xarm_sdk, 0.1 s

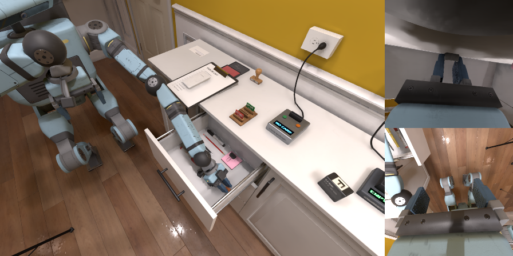R 586 65 449, 0 0 -100, 0 -100 0, 94. L 946 377 23, 78 16 -60, -20 98 0, 21. Camera 1096 89 818, -50 37 -78, 61 79 -2
right.set_servo_cartesian([586.2, 65.4, 449.1, 180.0, 0.0, -0.1])
right.set_gripper_position(850)
left.set_servo_cartesian([946.1, 377.0, 23.5, -179.8, 52.9, -168.2])
left.set_gripper_position(187)

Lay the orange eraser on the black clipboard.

right.set_servo_cartesian([586.4, 65.7, 448.9, 180.0, 0.0, -0.1])
left.set_servo_cartesian([945.3, 372.9, 30.5, -179.8, 52.9, -168.2])
left.set_gripper_position(0)
